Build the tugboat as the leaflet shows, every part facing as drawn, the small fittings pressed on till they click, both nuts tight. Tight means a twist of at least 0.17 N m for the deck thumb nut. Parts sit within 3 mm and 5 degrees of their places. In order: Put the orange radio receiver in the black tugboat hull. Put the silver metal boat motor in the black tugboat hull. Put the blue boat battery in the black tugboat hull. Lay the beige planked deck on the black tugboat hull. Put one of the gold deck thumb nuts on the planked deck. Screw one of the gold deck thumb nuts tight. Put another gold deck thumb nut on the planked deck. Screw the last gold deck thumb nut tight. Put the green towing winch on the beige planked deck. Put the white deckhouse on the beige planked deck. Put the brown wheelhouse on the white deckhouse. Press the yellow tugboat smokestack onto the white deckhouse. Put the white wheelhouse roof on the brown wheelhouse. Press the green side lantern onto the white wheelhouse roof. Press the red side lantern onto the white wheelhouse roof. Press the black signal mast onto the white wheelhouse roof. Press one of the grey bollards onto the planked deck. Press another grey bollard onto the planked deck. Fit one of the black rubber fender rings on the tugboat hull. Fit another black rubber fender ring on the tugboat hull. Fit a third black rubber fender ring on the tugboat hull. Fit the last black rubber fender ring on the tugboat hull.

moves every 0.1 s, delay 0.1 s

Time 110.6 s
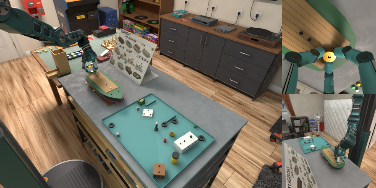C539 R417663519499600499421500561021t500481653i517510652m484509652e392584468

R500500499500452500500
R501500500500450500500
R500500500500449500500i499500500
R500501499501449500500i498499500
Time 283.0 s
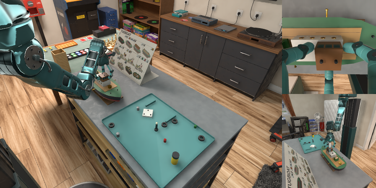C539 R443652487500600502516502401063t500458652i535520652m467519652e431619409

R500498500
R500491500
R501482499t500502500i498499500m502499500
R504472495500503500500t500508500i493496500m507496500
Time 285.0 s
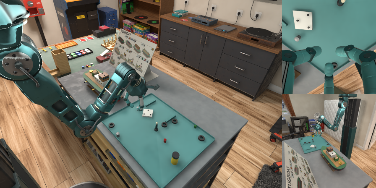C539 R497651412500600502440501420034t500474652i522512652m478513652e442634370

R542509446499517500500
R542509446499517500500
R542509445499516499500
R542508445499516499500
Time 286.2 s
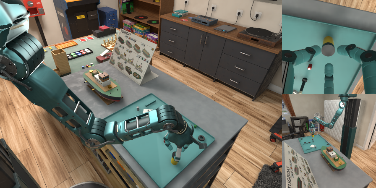C539 R536664358499600500406499467037t500473653i523514652m476514652e458629355

hold
hold
hold
R500505501
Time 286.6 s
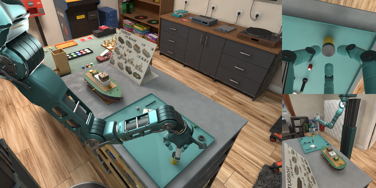C539 R537664358500600500405500467037t500473653i523514652m476514652e458629355

R500510501
R500516501
R500519501
R500519500
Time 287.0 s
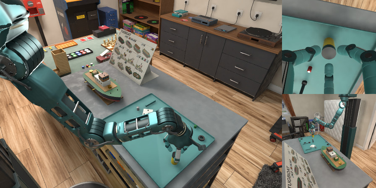C539 R537668359500600500406500467037t500473653i523514652m476514652e457629355

R500514500
R500507500
hold
hold
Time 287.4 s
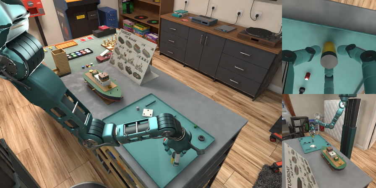C539 R537674359500600500406500467037t500473653i523514652m476514652e456630355

Rt500503500i498499500m502499500
Rt500506500i496497500m504498500
hold
Rt500506500i496497500m504498500
R500500500499499500500t500504500i496497500m504498500
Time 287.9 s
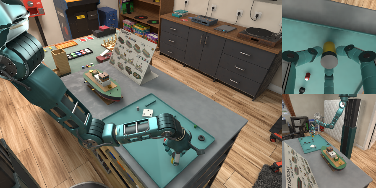C539 R537674359500600500406500467030t500478653i521512653m479512652e455630355

Rt500501500i499500500m504498500
R500500500500500500500t500504498i496497498m504498498
Rt500509496i489494495m510494495
Rt500513494i484491492m514492492
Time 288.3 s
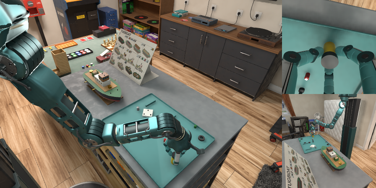C539 R537674359500600500406500467025t500480653i519511653m481511652e456630355

Rt500510496i488493494m511494495
hold
hold
R500492500
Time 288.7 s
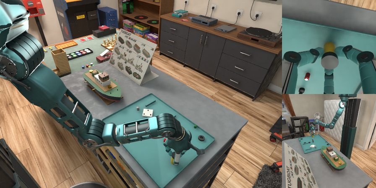C539 R537674359500600500406500467024t500481652i519511652m482511652e456630355

R500482500500499500500
R500465500500495500500
R499451502500491500500t500510496i487493494m511494495
R494443509500487500500t500510495i486492493m512493494
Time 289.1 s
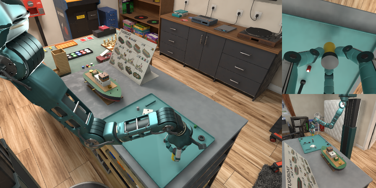C539 R537661359500600500408500461024t500481652i519511652m482511652e459628355

R486446519500485500500t500512495i485491492m514492493
R475461533500485501500t500513494i483490491m516491492
R466477545500485501500
R460489552500486501500
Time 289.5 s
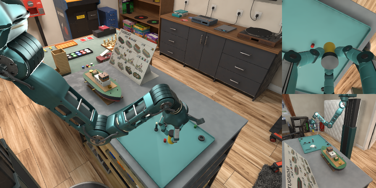C539 R530645368501600500417501445024t500481652i518511652m482510652e462626357

R459493554500486501500
R459494554500486501500
R459494553500486501500
R459494553501487501500
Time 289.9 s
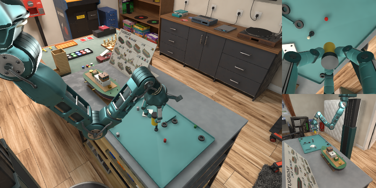C539 R513642391501600499430500429024t500481652i518511652m482510652e455629365

R460494553501487501500
R460494553500487501500
R460494553500487501500
R460493553501487501500
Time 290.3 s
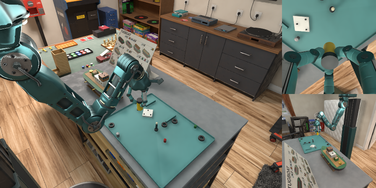C539 R497639413501600499444500417024t500481652i518511652m482510652e450630374

R460493553501486500500
R460493553501486500500
R460494552501487501500
R460493552500487500500
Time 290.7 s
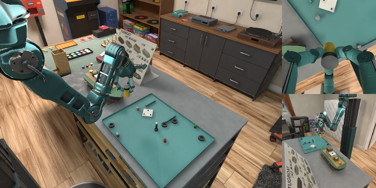C539 R480636435501600500461500408024t500481652i518511652m482510652e445629385

R460493552500486500500
R460493553501486500500
R461494552501486500500
R461493552501487500500
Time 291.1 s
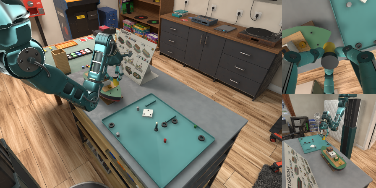C539 R462633460502600499483499401024t500481652i518511652m482510652e439623401

R461493552501487501500
R461493552501488501500
R461494552501488501500
R461494553501487501500
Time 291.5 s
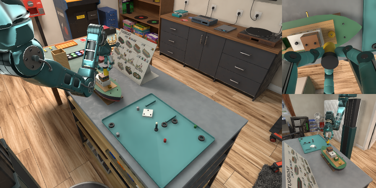C539 R448631479501600499499499400024t500481652i518511652m482510652e435616411

R463499550501486500500
R473517537501486500500
R484535521502487500500
R495536508502491501500
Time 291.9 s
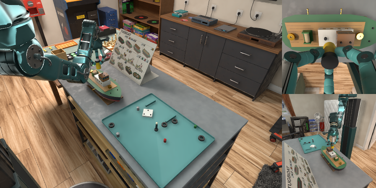C539 R434635497501600499518499402024t500481652i518511652m482510652e429606422

R500526502501495501500
R502513500
hold
R501501500501500500500
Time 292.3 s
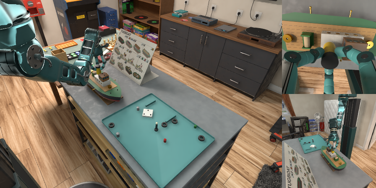C539 R433644498500600500525500403024t500481652i518511652m482510652e428609420

hold
hold
R501502500
R501506500501500500500
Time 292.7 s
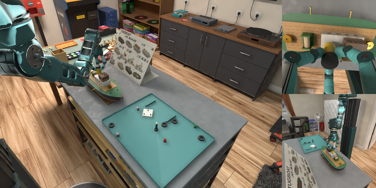C539 R433644498500600501525500403024t500481652i518511652m482510652e428609420

R500508499
R500508500
R500507500
R500507500
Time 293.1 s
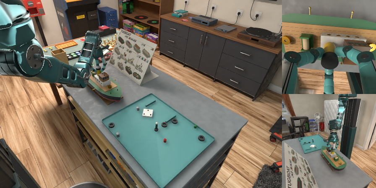C539 R433647498500600501525501403024t500481652i518511652m482510652e428610419

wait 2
R501503500
hold
Rt500509496i488492494m512494494
R501502500t500503499i496497498m504498498
R501501500t500499500i501500500m499500500
Rt500499500i501501500
Rt500498500i501501500m499501500
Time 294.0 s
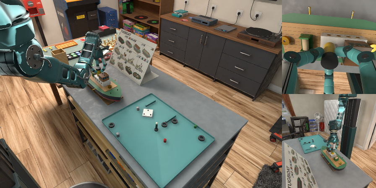C539 R433648498500600502525501403026t500480653i519511652m481511652e428611418

Rt500498500i502501500m498501500
Rt500493500i505503500m495503500
Rt500493500m493504500
R500499500m496502500
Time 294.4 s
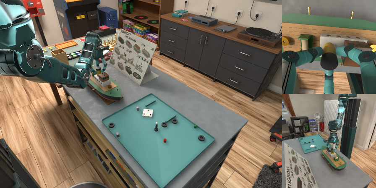C539 R434648498501600501525501403032t500477653i521512652m479512652e428611418

hold
hold
R500495500
R500490500
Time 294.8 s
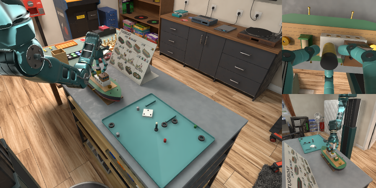C539 R434648498501600501525501403041t500471653i525514652m474515652e428611418

R500483500
R500478500
R500480500
R500486500
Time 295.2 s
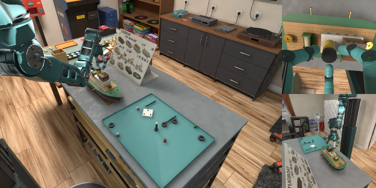C539 R434641498501600502525501403041t500471653i525514652m475515652e429609420

hold
R500497500
hold
hold
